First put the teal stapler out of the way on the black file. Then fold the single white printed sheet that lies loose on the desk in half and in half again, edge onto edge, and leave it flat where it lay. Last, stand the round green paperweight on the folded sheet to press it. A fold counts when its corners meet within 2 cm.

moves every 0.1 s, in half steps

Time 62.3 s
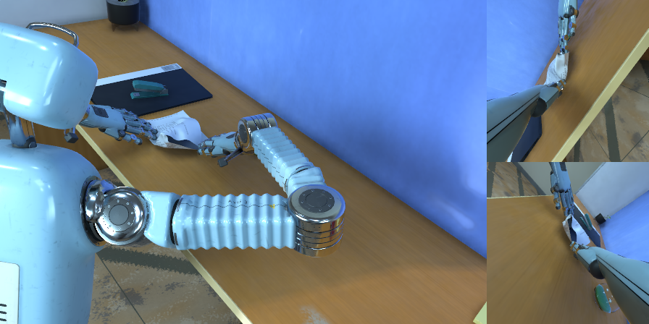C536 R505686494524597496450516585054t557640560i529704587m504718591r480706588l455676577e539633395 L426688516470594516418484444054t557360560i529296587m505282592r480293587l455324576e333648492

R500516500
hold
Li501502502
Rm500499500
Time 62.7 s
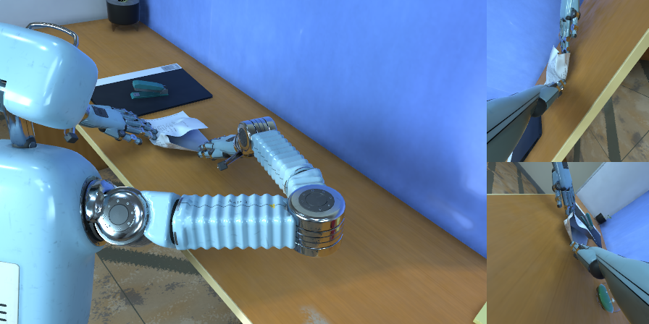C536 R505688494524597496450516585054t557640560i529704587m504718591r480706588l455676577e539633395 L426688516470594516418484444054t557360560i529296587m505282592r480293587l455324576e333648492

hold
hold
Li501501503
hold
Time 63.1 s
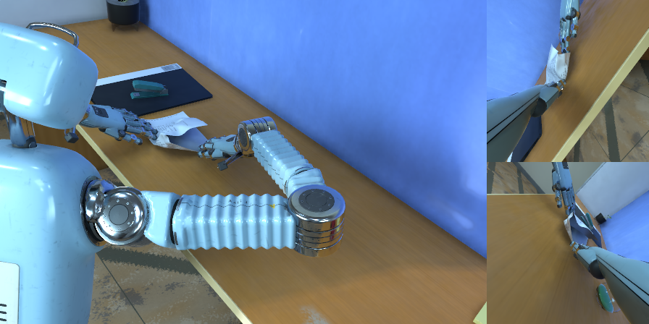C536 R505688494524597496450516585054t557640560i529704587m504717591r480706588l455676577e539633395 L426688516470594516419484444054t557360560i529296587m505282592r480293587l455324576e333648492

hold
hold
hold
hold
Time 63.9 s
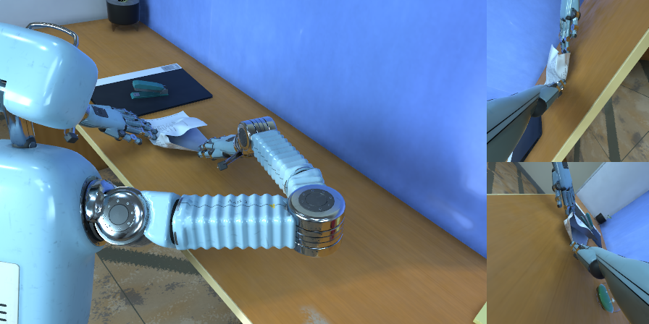C536 R505688494524597496450516585054t557640560i529704587m504717591r480706588l455676577e539633395 L426687516470594516418484444054t557360560i529296587m505282592r480293587l455324576e333648492

hold
hold
R506480485
R511460468498502503500
R514448451494502508500e498528456 L498500499
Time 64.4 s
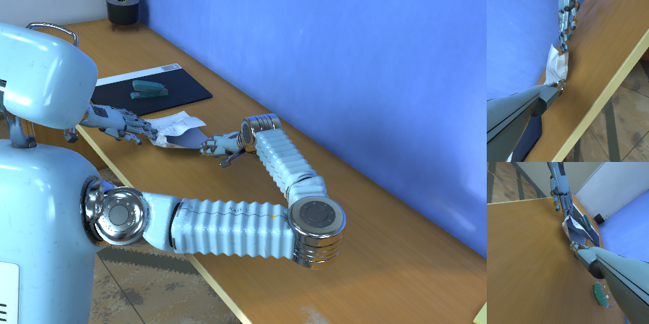C536 R507684491523597496450515585054t557640560i529704587m504717591r480706588l455676577e539636391 L426687516470594516418484444054t557360560i529296587m505282592r480293587l455324576e333648492

R511442438492502511500e495526454 Li500501502
R492434437490502513500
R469430447490502513500
R449430462490502513500 Li501502502
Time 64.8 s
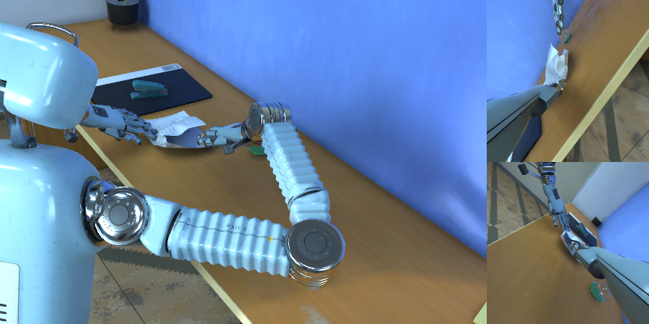C536 R504670478514599491450515585054t557640560i529704587m504717591r480706588l455676577e538641384 L426687516470594516418484444054t557360560i529296587m505282592r480293587l455324576e333648492

R434438478490502513500
R422460507 L500502500
R418484534496500502500
R417500548
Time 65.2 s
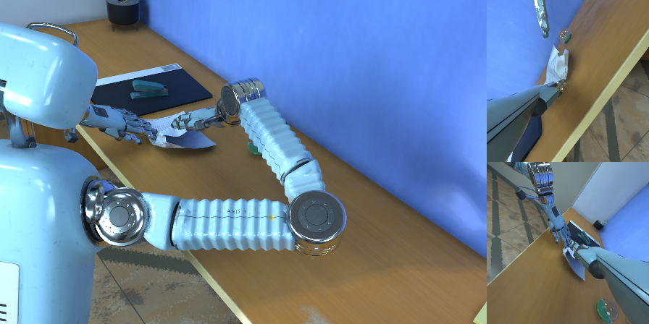C536 R486661480508599486450516585054t557640560i529704587m504717591r480706588l455676577e539633393 L426687516470594516419484444053t557360560i529296587m505282592r480293587l455324576e333648492

R421508549
R436522542 Li501501502
R454536538
R469548532
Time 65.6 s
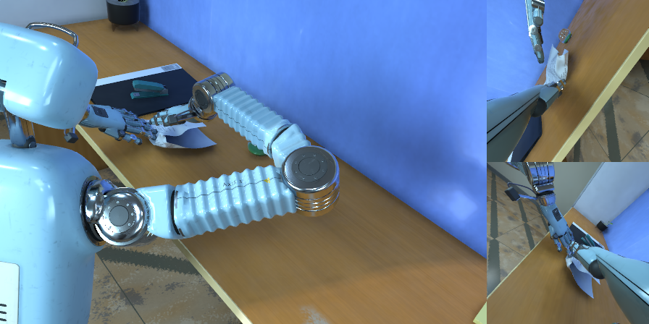C536 R473667490509599485450517585054t557640560i529704587m504717591r480706588l455676577e537621406 L426687516470594516419484444053t557360560i529296587m505282592r480293587l455324576e333648492

R478552526
R488554516 Li500501502
R494554508
R496552502 L498500499
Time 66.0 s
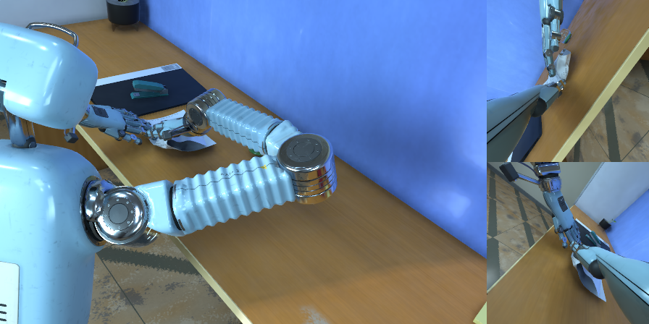C536 R471678493508599486450516585054t557640560i529704587m504717591r480706588l455676577e536618411 L426687516470594516419484444053t557360560i529296587m505282592r480293587l455324576e333648492

R499550502
R499542502 Li501500501
R500532497
R507518488
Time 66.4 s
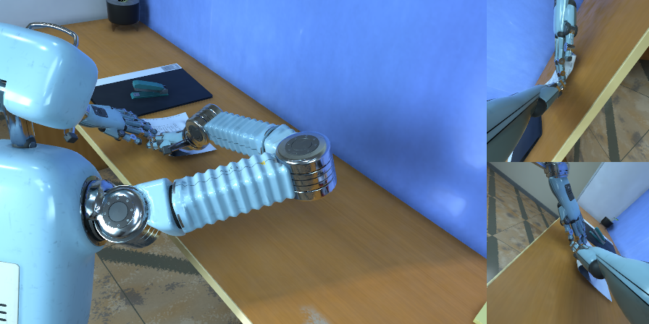C536 R471686493508599486450516585054t557640560i529704587m504718591r480707587l455676577e535618413 L425687516470594516419484444054t557360560i529296587m505282592r480293587l455324576e333648492

R513506480 L500502500
R515502474m500500502r500499501l501500499
R516500472
R515500474m500498504
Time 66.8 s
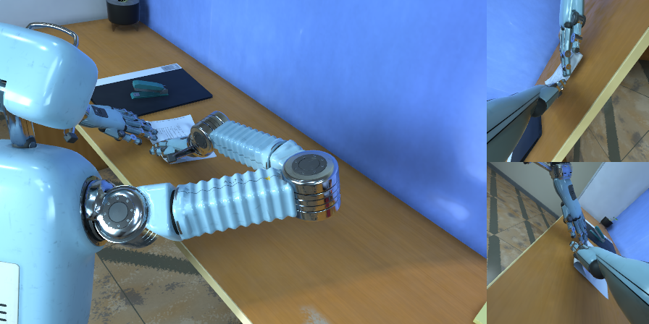C536 R474687487508599487450515585055t557640560i529704587m504719590r480706588l456675576e537623406 L426688516470594516418484445054t557360560i530295586m505282592r480293587l455324576e333648492

R515500476e506514465 Li499502502
R515500474
R515502474m501499502 Li498502502
R515500476 L500500500
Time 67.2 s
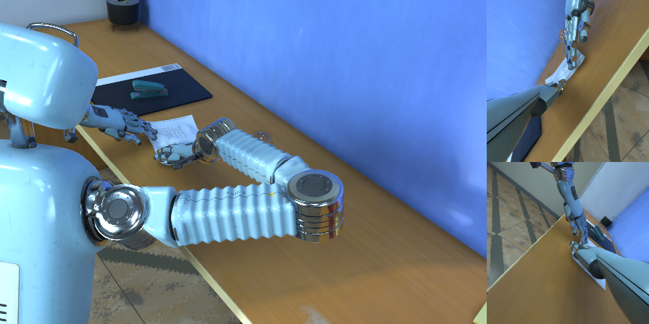C536 R477687482508599487450515585054t557640560i529704587m505718592r480706588l456675576e538627398 L426688516470594516418484445053t557360560i529296587m505282591r480293587l455324576e333648492

R513500475 Li499501502
R515500474m500499501
R513500475
R508500486
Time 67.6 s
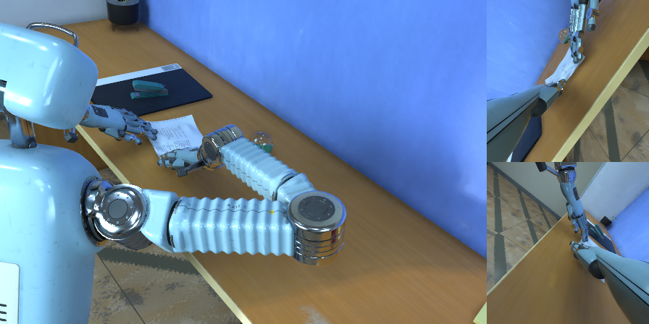C536 R480687476508599487450515585054t557640560i529704587m505717592r480706588l456675576e539632389 L426687516470594516418483445053t557360560i529296587m505282591r480293587l455324576e333648492

R502500497
Rm499500500
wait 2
Li500500502
R500496500m500501500
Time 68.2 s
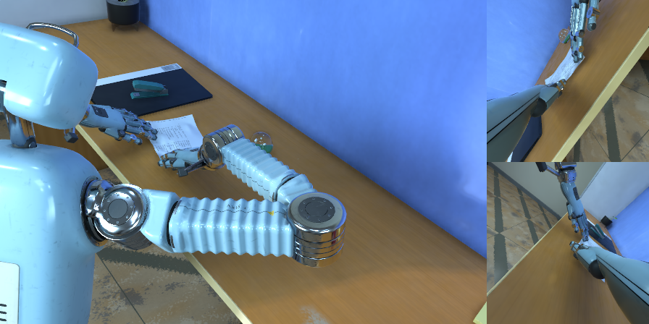C536 R481687476508599486450516585054t557640560i529704587m504718592r480706588l456675576e539632389 L426687516470594516418483445054t557360560i529295587m505282591r480293587l455324576e333648492

R498480496500498500500
R494468491500496500500 Li500500499
R491480488m500499500 Li500499498
R492500491
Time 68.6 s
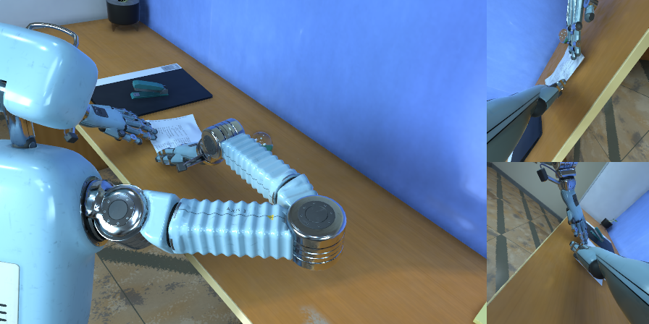C536 R479683475508599487448516584054t557640560i529704587m504717595r480706588l456675576e539633388 L426687516470594516418484444054t557360560i529296587m505282592r480293587l455324576e333648492

R494508491m500500499e495476494 Li501499498
R494510491m500499501e489442492 Li501499497
R490514493m500503494e486428499 Li501499497
R494522498e487442508 Li501499496
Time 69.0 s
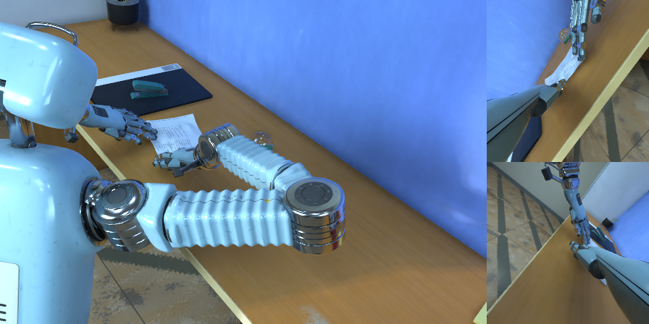C536 R478686473508599487448516584052t557640560i529704587m504714599r480706588l456675576e537623387 L426687516470594516419483444054t557360560i529296587m505282591r480293587l455324576e333648492

R497522500 Li501499496
R500514500m500500499 Li501500496
R499498502m500500498 Li502499494
R495478506m500500498 Li502498492
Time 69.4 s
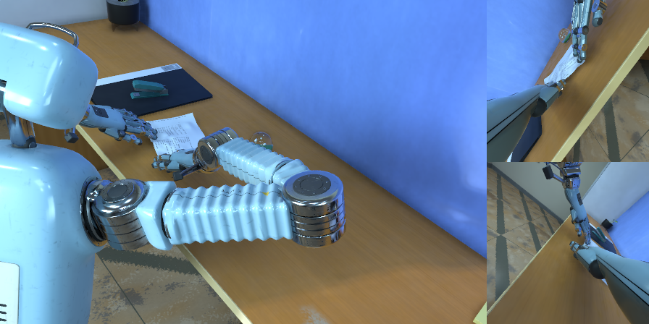C536 R477686474507599488448514584053t557640560i529704587m505714598r480706588l456675576e536620388 L426688516470594516419483444054t557360560i530295583m504282591r480293587l455324576e333648492

R491474518m500504489e507512528 Li501500499
R486490529m500504490e508512546 Li499500503
R487512530m500501497e507504545 Li499501504
R494524515m500500501e504504525 Li499501504
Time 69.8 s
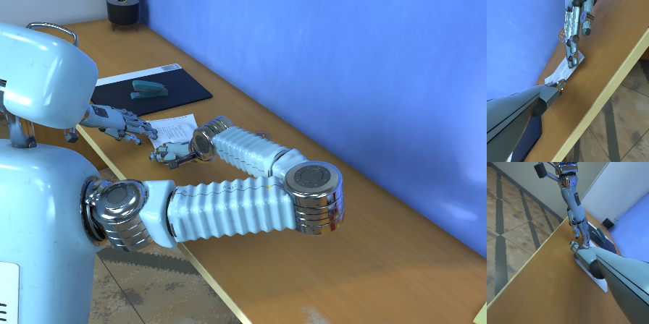C536 R475686480508599486448516584054t557640560i529704587m505718590r480706588l456675576e537621396 L425688516470594516419483444054t557360560i530294584m504282591r480293587l455324576e333648492

R498522503e503508510
R498512499
R499494502
R496472509 Li500501501
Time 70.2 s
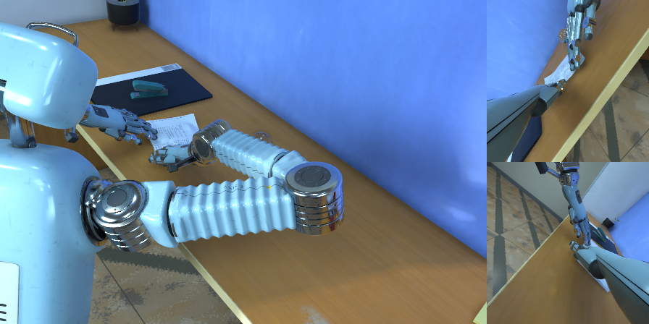C536 R475686480508599487449515584054t557640560i529704587m504718591r480706588l456675576e537622397 L426688516470594516419483444054t557360560i529295586m504282591r480293587l455324576e334648492

R492468521
R485490531
R486514529
R494526515 Li500501501
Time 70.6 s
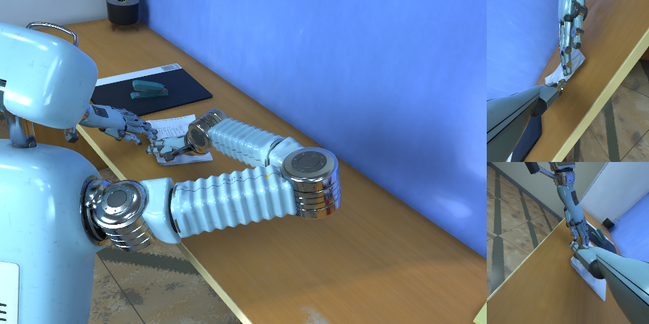C536 R472686486508599486448516584054t557640560i529704587m504718591r480706588l456675576e537621404 L426688516470594516419483444054t557360560i529296586m504282591r480293587l455324576e333648492

R499522504
Li500501502
hold
R500502497
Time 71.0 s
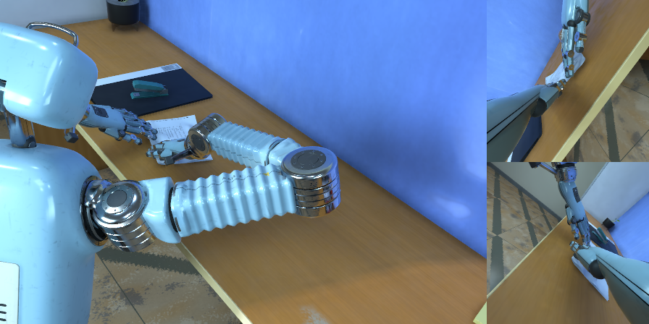C536 R472688486508599487448515584054t557640560i529704587m505718591r480706588l456675576e537621405 L426687516470594516419483444054t557360560i529296587m504282591r480293587l455324576e333648492

hold
hold
Rm500499502 Li501500501
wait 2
Rm501498503
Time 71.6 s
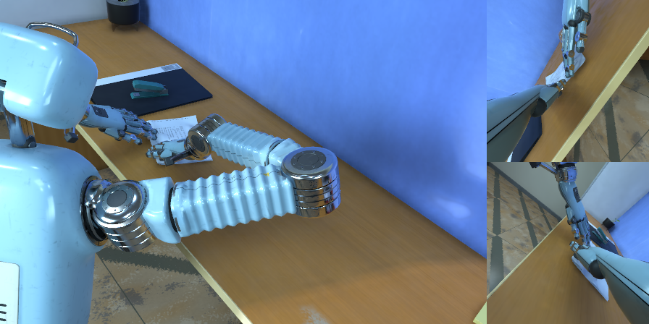C536 R472688486508599487448515584055t557640560i529704587m504719590r480706588l456675576e537621405 L426687516470594516419483444054t557360560i529295587m504282591r480293587l455324576e333648492

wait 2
R501502498
R503502500 L500502500499498502500
R505502504498498499500m500498503 L501504498499494502500
R508500509498494499500 L502504497499492502500i500501501
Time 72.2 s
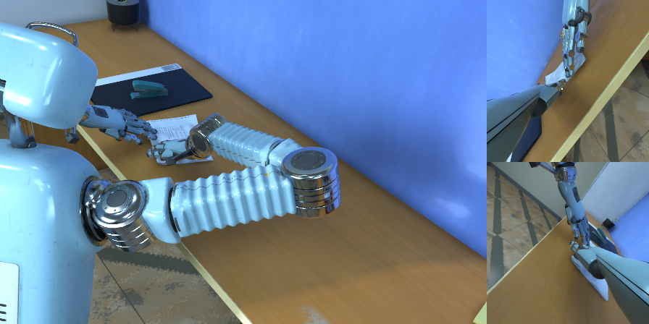C536 R473688486508599487448515584054t557640560i529704587m505718591r480706588l456675576e537621405 L426688515470594515420484443054t557360560i530295586m505282591r480293587l455324576e334648492

R512502511498492499500m500498504 L504504495500488503500
R514502515498492499500 L505504494500484503500i500502502
R515502516498490499500m499498504 L508502493499482502500
R516502519498490499500 L508502493498480503500
